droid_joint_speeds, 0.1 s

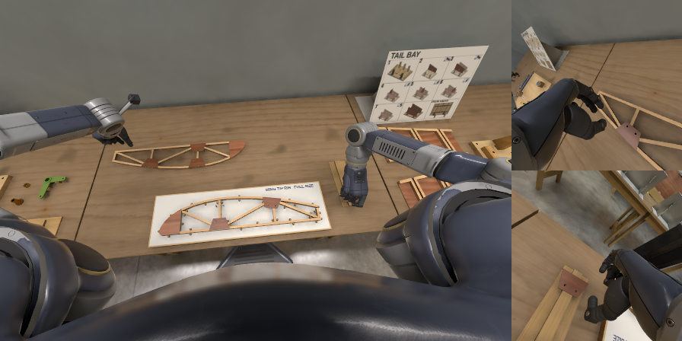R joints 68 70 -116 82 86 -97 -159, 299 -368 62, -1 0 -100, -100 1 1, 30, tips 16 16 107, 16 78 108, 6 43 74, -10 40 66, -21 39 60. L joints 53 94 -126 81 -124 56 -75, 547 425 151, 0 0 -100, -58 -82 0, 18, tips 15 -30 124, 24 -64 125, 6 -64 125, -9 -40 66, -21 -39 59. Torso joints 737. Base. Head -6 63. Camera 97 -6 718, 45 -4 -89, -10 -100 0

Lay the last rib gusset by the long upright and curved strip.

[-0.04, -0.23, -0.11, -0.51, -0.19, 0.20, -0.35, 0.69, 0.000, 0.000, 0.000, 0.000, 0.000, 0.000, 0.000, 0.000, 0.000, 0.000, 0.000, 0.000, 0.000, 0.000, 0.000, 0.00, 0.00, 0.00, 0.00, 0.00, 0.00, 0.00, 0.81, 0.000, 0.000, 0.000, 0.000, 0.000, 0.000, 0.000, 0.000, 0.000, 0.000, 0.000, 0.000, 0.000, 0.000, 0.000, 0.000, 0.000, 0.000, 0.00, 0.00, 0.00]
